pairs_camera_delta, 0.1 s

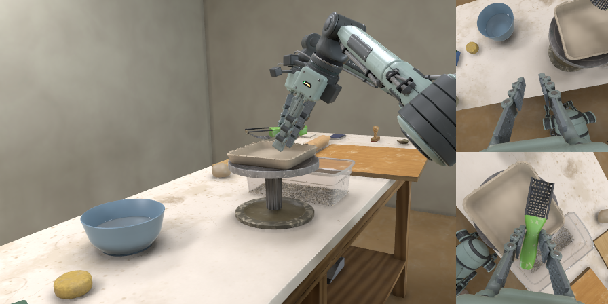R 159 -68 1160, -28 94 21, -13 -25 96, 30. L 123 -27 867, -37 80 46, 57 -20 80, 32. Camera 427, -5 -98 -21

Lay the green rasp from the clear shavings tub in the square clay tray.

R: position x=-8 y=+18 z=-30 rotation rx=-0.7 ry=-0.8 rz=+0.1 grip=-6 | L: position x=+0 y=+0 z=+0
